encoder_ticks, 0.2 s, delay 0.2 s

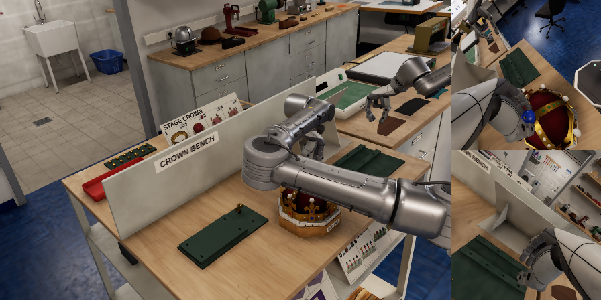R joints 113 94 -124 134 57 -47 75, 571 -355 1101, 0 0 -100, 100 0 0, 20, tips 16 33 134, 26 69 136, 7 69 135, -11 44 71. L joints 91 46 -77 108 99 -68 -9, 589 33 1074, 2 33 -94, -4 94 33, 24, tips 15 -30 134, 26 -71 135, 7 -70 135, -11 -47 60. Torso joints 754. Base. Camera -81 898 1797, 68 -53 -50, -66 -74 -11
3338,3119,642,3569,2696,1508,2906,20,16,33,134,26,69,136,7,69,135,-11,44,71,3086,2569,1177,3276,3175,1270,1950,24,15,-30,134,26,-71,135,7,-70,135,-11,-47,60,754,0,0,2048

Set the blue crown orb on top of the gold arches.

3337,3119,642,3569,2695,1508,2907,20,16,32,134,26,69,136,7,69,135,-11,44,71,3063,2515,1242,3196,3315,1112,1327,9,14,-53,128,24,-59,131,7,-61,132,-11,-47,60,754,0,0,2048
